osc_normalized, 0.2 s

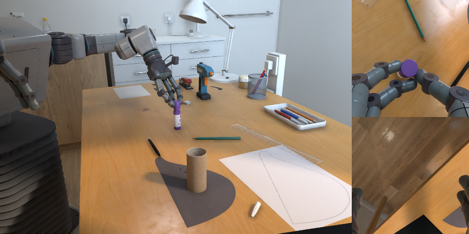R 597 -276 233, 0 0 -100, 0 100 0, 126, tips 0 -75 146, 12 74 147, -12 74 147. L 639 267 95, 53 -15 -83, -1 -99 17, 4, tips 0 13 145, 12 -19 147, -12 2 140. Camera 1086 -519 390, -46 81 -36, 88 48 -3

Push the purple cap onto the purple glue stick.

[0.000, 0.000, 0.000, 0.000, 0.000, 0.000, -1.00, 0.000, 0.000, 0.000, 0.000, 0.000, 0.000, 0.000, 0.000, 0.000, 0.000, 0.006, -0.009, 0.000, 0.000, 0.000, 1.00, 0.000, 0.000, 0.000, 0.000, 0.000, 0.000, 0.000, 0.000, 0.000]
